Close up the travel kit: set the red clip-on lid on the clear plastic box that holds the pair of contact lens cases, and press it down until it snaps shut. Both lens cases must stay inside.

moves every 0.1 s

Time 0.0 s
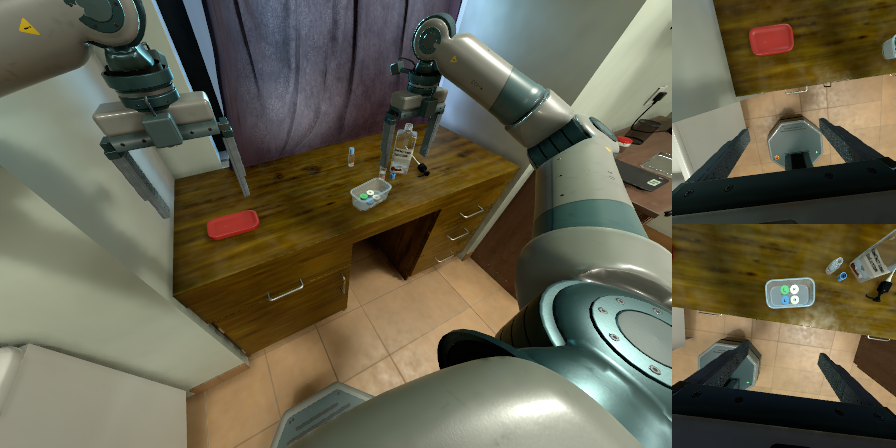C547 R548586390500600500590500544128e611554346 L440571326500600500590500545128e373526278

R500499498 L500499498
R498499498
R496499498500501500500e497498503
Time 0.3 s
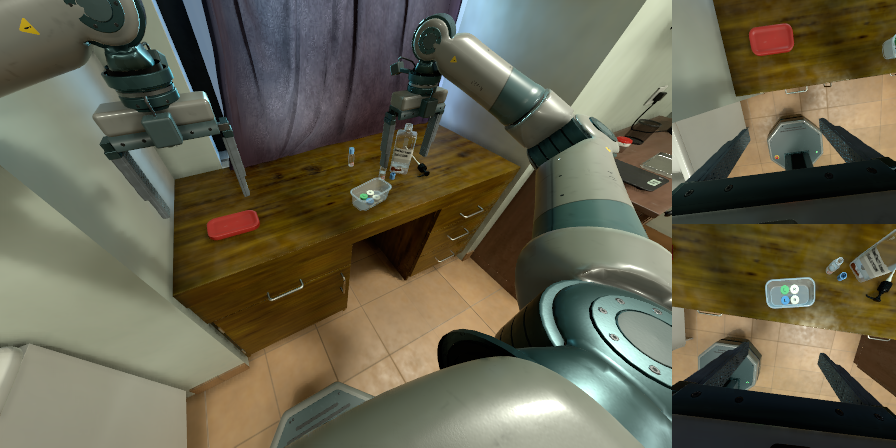C547 R548586390500600500590500544128e611554346 L440571326500600500590500545128e373526278

R490500499500503500500e494494504 L499499499e500500500
R484502500499505500500e492490505 Le500502501
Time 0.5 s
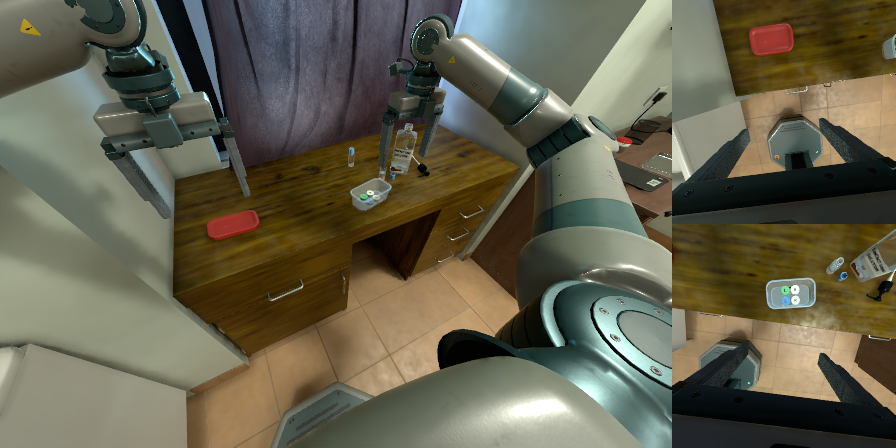C547 R546586390500600500590500543128e611553346 L440571326500600500590500545128e373526278

R477504500499508500500e487489508
R470505499498510501500e483486510
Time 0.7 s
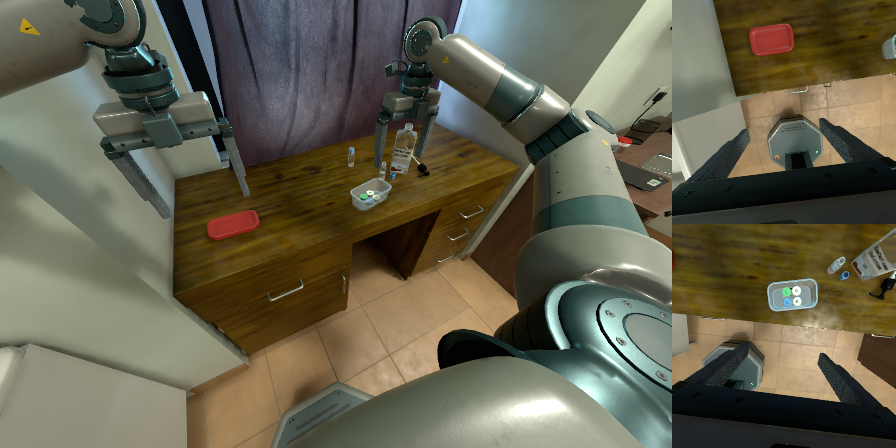C547 R543587390500600499592500539128e609551347 L440571326500600500590500545128e373526278

R462507498498513501500e479487512
R455509498497516501500e472483515
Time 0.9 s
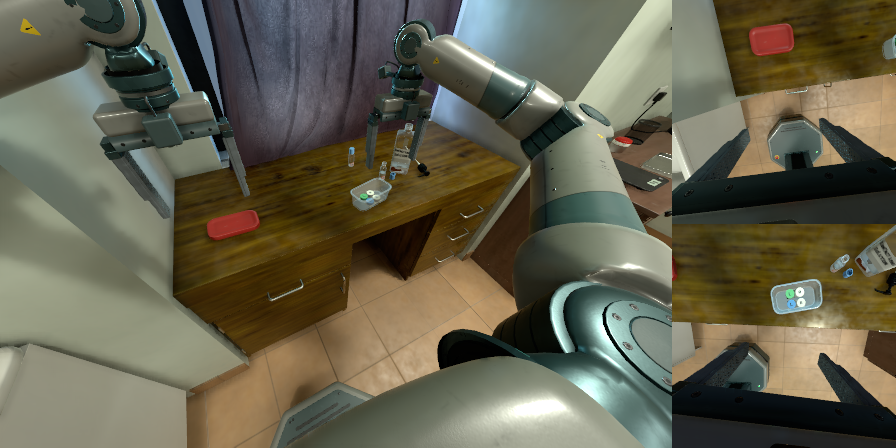C547 R537588390499600498595501533128e607549348 L440571326500600500590500545128e373526278

R447510499497518501500e465486518 L500499498
R440511500496520502500e459491520
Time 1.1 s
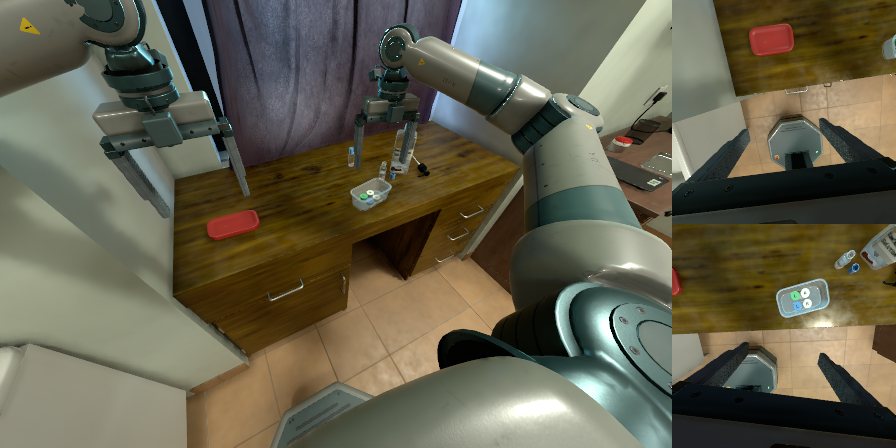C547 R529590390499600496597502523128e602546351 L440571326500600500590500545128e373526278

R435511501496522502500e454497521
R433512501496523502500e450501521
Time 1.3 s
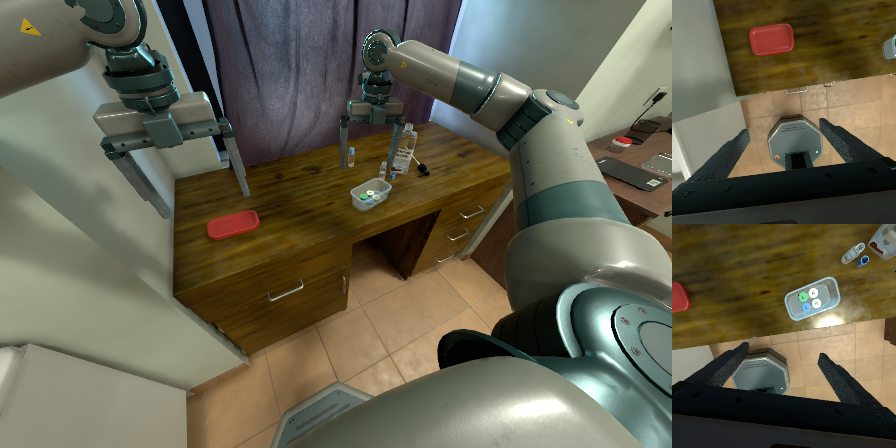C547 R519592390497600493599504511128e595546354 L440571326500600500590500545128e373526278

R432513500496524502500e447502520
R432513499496524502500
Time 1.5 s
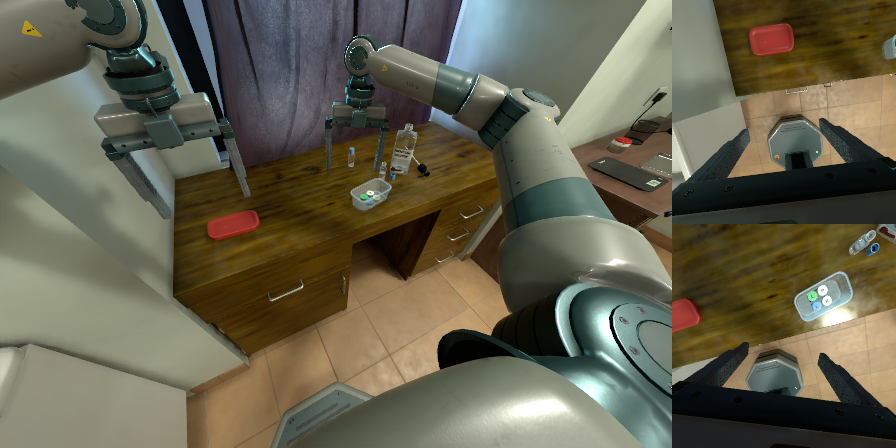C547 R509594390496600491600504499128e588546357 L440572326500600500590500545128e373526278

R431513499496524502500
R431513499497524502500
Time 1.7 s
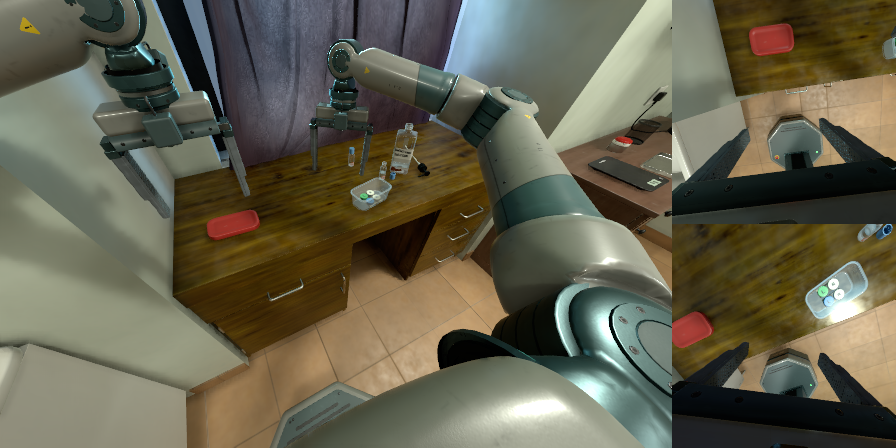C547 R498596390494599490599505485128e580546360 L440571326500600500590500545128e374526278

R432515499497524502500
R432516498496524502500
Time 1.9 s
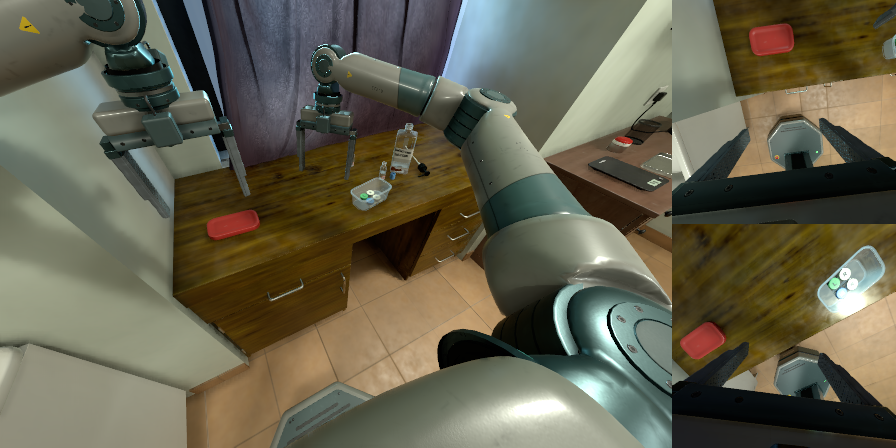C547 R488598390492599489596505473128e571547361 L440571326500600500590500545128e374526278

R432517498496523502500
R432517498496523502500
